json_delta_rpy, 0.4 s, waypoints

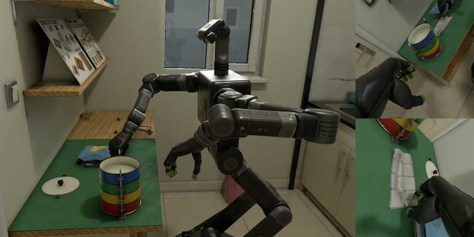R 462 -88 47, 20 -15 -97, 58 81 -1, 11, tips 15 27 124, 16 64 125, 6 43 74, -10 40 66, -21 39 59. L 226 435 245, 1 -1 -100, -87 50 -1, 50, tips 15 -15 125, 21 -79 126, 4 -80 125, -13 -79 122, -27 -82 109. Base. Camera 371 1274 700, -13 -94 -31, -99 13 3

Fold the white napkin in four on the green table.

{"right": {"position": {"x": 0.3, "y": -3.9, "z": -23.1}, "rotation": {"roll": -1.9, "pitch": -2.9, "yaw": -6.5}, "grip": 0.08, "thumb": {"thumb_x": 0.5, "thumb_y": 4.0, "thumb_z": -1.2}, "index": {"index_x": -0.1, "index_y": -3.8, "index_z": -0.7}, "middle": {"middle_x": 0.0, "middle_y": 0.0, "middle_z": -0.3}, "little": {"little_x": 0.4, "little_y": 0.0, "little_z": -0.8}}, "left": {"position": {"x": 0.1, "y": 0.2, "z": -0.3}, "thumb": {"thumb_x": 0.1, "thumb_y": 0.2, "thumb_z": 0.0}, "index": {"index_x": 0.0, "index_y": 0.1, "index_z": 0.0}, "middle": {"middle_x": 0.0, "middle_y": 0.3, "middle_z": 0.0}, "ring": {"ring_x": 0.0, "ring_y": -0.2, "ring_z": 0.0}, "little": {"little_x": 0.2, "little_y": 0.7, "little_z": -0.1}}}
